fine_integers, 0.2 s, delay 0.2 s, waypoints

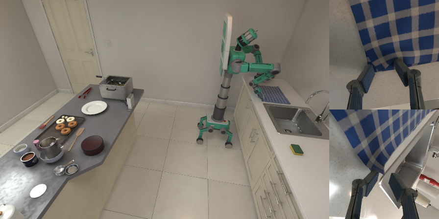R 421 -220 37, 59 -49 -64, 49 -41 77, 22. L 441 192 18, 1 0 -100, 0 -100 0, 39. Base. Camera -424 -2171 1107, -15 80 -58, 98 19 1
42064,-21989,3686,20925,9785,4581,2163,44074,19168,1830,31388,-26,81,3873,0,0,0

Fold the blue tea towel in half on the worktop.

40087,-21691,5754,20959,9811,4461,3666,45311,18429,6687,31438,25,20,4769,6,-50,-2
